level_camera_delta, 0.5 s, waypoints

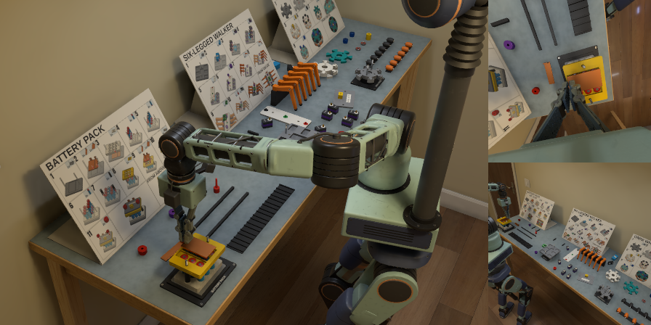R -136 1058 1076, 0 100 0, 86 0 -51, 2. Base. Camera 1173, 0 61 79, 100 -1 0

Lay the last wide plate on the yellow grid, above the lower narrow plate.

R500503501496500507498 B500500500
